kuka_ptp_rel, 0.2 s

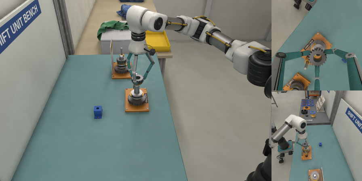R joints 78 87 -54 118 98 -108 32, 431 -497 158, -1 0 -100, 100 0 -1, 51, tips 0 -29 198, 29 17 199, -28 18 199. Torso joints 306. Base. Camera 646 290 723, -20 -76 -62, -97 25 0

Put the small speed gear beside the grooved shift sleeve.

PTP_REL {A1 -0.06, A2 -0.03, A3 -0.03, A4 -0.02, A5 -0.07, A6 0.07, A7 -0.01}
GRIP(35.8)
SET_index({index_x -0.4, index_y 1.3, index_z 0.0})
